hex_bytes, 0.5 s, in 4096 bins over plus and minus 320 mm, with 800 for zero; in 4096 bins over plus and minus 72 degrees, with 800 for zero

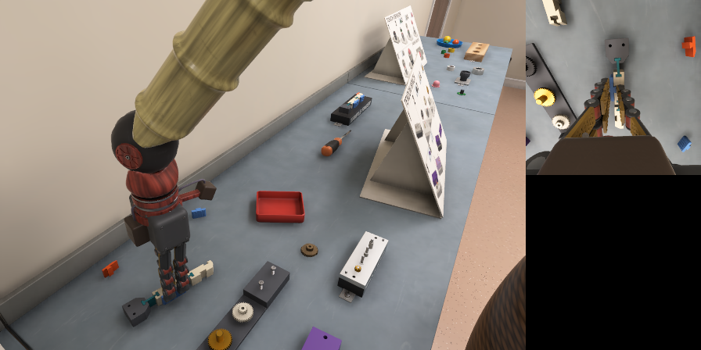R -147 498 403, 0 100 0, -65 -1 76, 13. Camera 537, 1 56 83, 100 -2 0

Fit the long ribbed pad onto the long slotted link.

7FB7FC7BF800800800E16
